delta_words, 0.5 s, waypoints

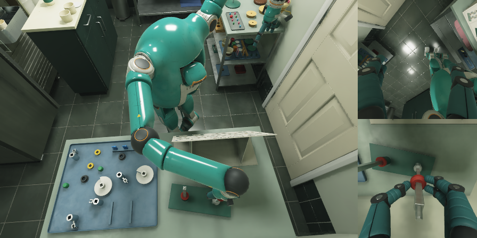R 135 753 109, 0 100 0, 99 0 11, 27, tips 0 -22 145, 12 22 146, -12 22 146. L 392 579 808, 0 100 0, -66 0 -75, 126, tips 0 75 145, 12 -74 147, -12 -74 147. Base. Camera 939, -3 86 51, 100 3 0

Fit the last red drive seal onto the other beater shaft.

R right 1 down 10 close 15t500509497i500492498m500493498 B500500500
